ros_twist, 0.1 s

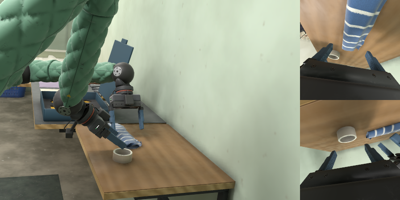R 593 132 74, 80 -3 -61, 7 100 3, 87. L 683 273 61, 0 -47 -88, 100 -1 0, 102. Camera 215 -846 476, 43 87 -24, 90 -41 11

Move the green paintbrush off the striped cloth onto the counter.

right_twist: {linear: {x: 0.003, y: -0.004, z: -0.045}, angular: {x: -0.12, y: -0.10, z: 0.14}}
right_gripper: {position: 0.090}
left_twist: {linear: {x: 0.001, y: -0.020, z: -0.031}, angular: {x: -0.06, y: -0.02, z: 0.01}}
left_gripper: {position: 0.107}
